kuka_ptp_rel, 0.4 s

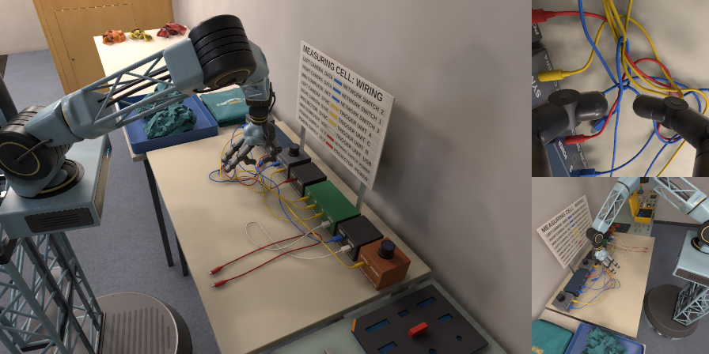R joints 16 62 55 105 -67 52 -109, 658 255 94, 1 0 -100, -100 -3 -1, 22, tips 0 -24 158, 30 125 157, 0 22 160, -30 124 157. Torso joints 606. Base. Camera 413 -843 909, 19 76 -62, 97 -23 1

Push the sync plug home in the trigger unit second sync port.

PTP_REL {A1 0.35, A2 -0.14, A3 -0.05, A4 0.03, A5 0.14, A6 -0.08, A7 0.06}
GRIP(22.4)
